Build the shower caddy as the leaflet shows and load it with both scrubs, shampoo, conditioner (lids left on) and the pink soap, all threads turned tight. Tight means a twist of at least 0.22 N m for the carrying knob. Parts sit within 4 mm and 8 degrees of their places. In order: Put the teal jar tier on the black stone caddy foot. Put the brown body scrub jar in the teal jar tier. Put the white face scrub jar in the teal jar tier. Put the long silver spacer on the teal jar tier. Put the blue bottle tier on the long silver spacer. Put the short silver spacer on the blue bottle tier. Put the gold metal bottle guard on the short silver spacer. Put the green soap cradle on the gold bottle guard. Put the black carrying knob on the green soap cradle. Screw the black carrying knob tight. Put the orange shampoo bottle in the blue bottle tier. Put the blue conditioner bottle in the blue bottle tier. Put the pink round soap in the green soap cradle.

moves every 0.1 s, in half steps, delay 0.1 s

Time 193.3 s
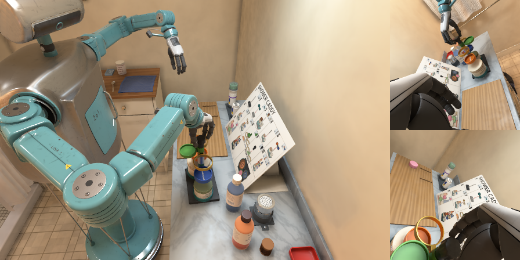C541 R501630392499600499552502585040t515519625i521574625m504574625e453589310 L475615496500600500445500584037t515479625i521427626m504427626e403582550

R500500500502392500500
R500500502502386500500
R500502502502384500500t500502500i500498500m500499500
R500500502500382500500t500505500i500495500m500495500e543486608
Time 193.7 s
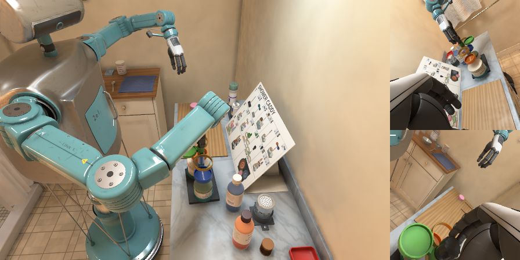C541 R501630392499600499479500598039t515520625i521574625m504574625e460592321 L475615496500600500445500584037t515479625i521427626m504427626e403582550

R498500501500388500500t500505500i500495500
R498498501498446500500t500505500i500495500m500495500
R500500500498522500500t500500499i500495500m500495500
R501500496499568498500t499501499i500497500m500495500e478508426
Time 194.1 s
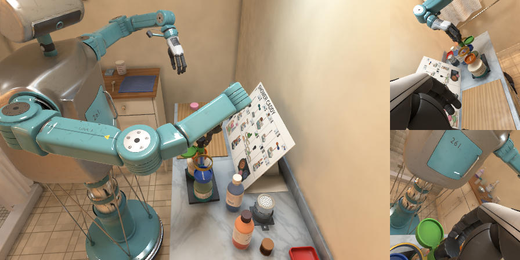C541 R501630392498600500422499563031t516523625i521569625m504569625e467590340 L475615496500600500445500584037t515479625i521427626m504427626e403582550

R499500496498580500500i499500500m500495500
R500500498498582500500t501503500i499496499m500499500
R502502500498584500500t502516497i499488497m500494498
R502502499500584500500t503528492i499480494m501491496e465494433
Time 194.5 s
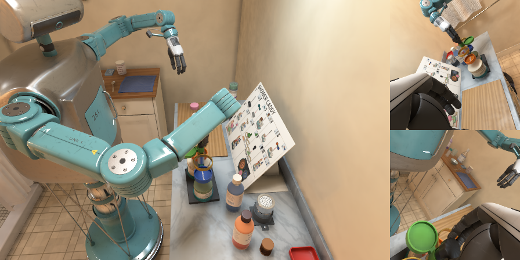C541 R501630392499600499464500593029t514523624i521568626m504566626e461592325 L475615496500600500445500584037t515479625i521427626m504427626e403582550

R500500498500582498500t504533488i499477492m501489495
R500500498500580498500
R500500498500582500500t504533488i499476491m500488495
R500500500500582500500
